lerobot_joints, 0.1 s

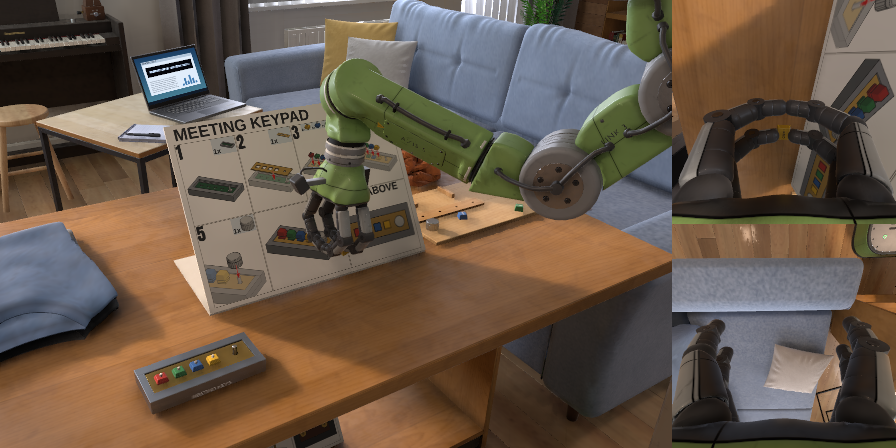R joints 60 66 -10 50 130 134 -20, 387 -734 208, 0 0 -100, 0 100 0, 126, tips 18 -74 147, 18 74 147, -18 74 147, -18 -74 147. L joints 31 -33 62 80 124 133 -78, 358 392 91, -1 13 -99, 100 8 0, 0, tips 18 7 130, 18 -5 130, -18 -13 131, -18 13 131. Torso joints 759. Base. Camera -363 841 574, 75 -48 -46, -53 -85 1
{"right_j1.pos": 60.2, "right_j2.pos": 66.3, "right_j3.pos": -10.5, "right_j4.pos": 50.0, "right_j5.pos": 130.2, "right_j6.pos": 134.2, "right_j7.pos": -20.0, "right_grip.pos": 100, "right_thumb_x.pos": 18.4, "right_thumb_y.pos": -73.8, "right_thumb_z.pos": 146.7, "right_index_x.pos": 18.4, "right_index_y.pos": 73.6, "right_index_z.pos": 146.7, "right_middle_x.pos": -18.4, "right_middle_y.pos": 73.6, "right_middle_z.pos": 146.7, "right_ring_x.pos": -18.4, "right_ring_y.pos": -73.6, "right_ring_z.pos": 146.7, "left_j1.pos": 30.5, "left_j2.pos": -32.7, "left_j3.pos": 61.8, "left_j4.pos": 79.9, "left_j5.pos": 124.0, "left_j6.pos": 133.5, "left_j7.pos": -77.5, "left_grip.pos": 0, "left_thumb_x.pos": 18.4, "left_thumb_y.pos": 7.2, "left_thumb_z.pos": 130.2, "left_index_x.pos": 18.4, "left_index_y.pos": -4.5, "left_index_z.pos": 130.0, "left_middle_x.pos": -18.4, "left_middle_y.pos": -12.7, "left_middle_z.pos": 130.8, "left_ring_x.pos": -18.4, "left_ring_y.pos": 12.6, "left_ring_z.pos": 130.6, "t1.pos": 759.1, "forward.pos": 0.0, "left.pos": 0.0, "turn_left.pos": 0.0}

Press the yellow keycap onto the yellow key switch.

{"right_j1.pos": 60.3, "right_j2.pos": 66.2, "right_j3.pos": -10.5, "right_j4.pos": 50.0, "right_j5.pos": 130.2, "right_j6.pos": 134.2, "right_j7.pos": -20.1, "right_grip.pos": 100, "right_thumb_x.pos": 18.4, "right_thumb_y.pos": -73.8, "right_thumb_z.pos": 146.7, "right_index_x.pos": 18.4, "right_index_y.pos": 73.6, "right_index_z.pos": 146.7, "right_middle_x.pos": -18.4, "right_middle_y.pos": 73.6, "right_middle_z.pos": 146.7, "right_ring_x.pos": -18.4, "right_ring_y.pos": -73.6, "right_ring_z.pos": 146.7, "left_j1.pos": 37.5, "left_j2.pos": -28.3, "left_j3.pos": 60.4, "left_j4.pos": 76.9, "left_j5.pos": 125.3, "left_j6.pos": 128.8, "left_j7.pos": -82.2, "left_grip.pos": 0, "left_thumb_x.pos": 18.4, "left_thumb_y.pos": 4.9, "left_thumb_z.pos": 128.5, "left_index_x.pos": 18.4, "left_index_y.pos": 1.0, "left_index_z.pos": 127.0, "left_middle_x.pos": -18.4, "left_middle_y.pos": -7.1, "left_middle_z.pos": 127.9, "left_ring_x.pos": -18.4, "left_ring_y.pos": 7.2, "left_ring_z.pos": 127.8, "t1.pos": 759.1, "forward.pos": -0.1, "left.pos": 0.1, "turn_left.pos": 0.0}
